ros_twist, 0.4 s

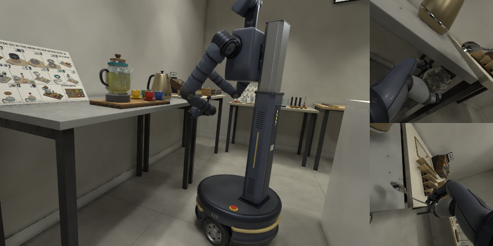R 523 -165 902, 14 -50 -85, 94 -20 27, 0, tips 13 42 125, 23 53 125, 5 54 125, -10 43 56, -22 42 51. L 491 -82 720, 67 -70 -26, -72 -69 0, 56, tips 15 -11 125, 24 -82 125, 7 -83 126, -10 -43 56, -22 -41 51. Base. Camera -559 1161 931, 67 -72 -19, -72 -69 7

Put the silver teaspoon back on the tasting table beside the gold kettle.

right_twist: {linear: {x: 0.006, y: 0.001, z: 0.003}, angular: {x: -0.17, y: -0.25, z: -0.60}}
right_gripper: {position: 0.000}
right_thumb: {thumb_x: 0.000, thumb_y: 0.000, thumb_z: 0.000}
right_index: {index_x: 0.000, index_y: 0.000, index_z: 0.000}
right_middle: {middle_x: 0.000, middle_y: 0.000, middle_z: 0.000}
right_ring: {ring_x: 0.000, ring_y: 0.000, ring_z: 0.000}
right_little: {little_x: 0.000, little_y: 0.000, little_z: 0.000}
left_twist: {linear: {x: 0.001, y: 0.000, z: 0.000}, angular: {x: 0.00, y: 0.00, z: 0.00}}
left_gripper: {position: 0.041}
left_thumb: {thumb_x: 0.000, thumb_y: 0.000, thumb_z: 0.000}
left_index: {index_x: 0.000, index_y: 0.000, index_z: 0.000}
left_middle: {middle_x: 0.000, middle_y: 0.000, middle_z: 0.000}
left_ring: {ring_x: 0.000, ring_y: 0.000, ring_z: 0.000}
left_little: {little_x: 0.000, little_y: 0.000, little_z: 0.000}
cmd_vel: {linear: {x: 0.000, y: 0.000}, angular: {z: 0.000}}
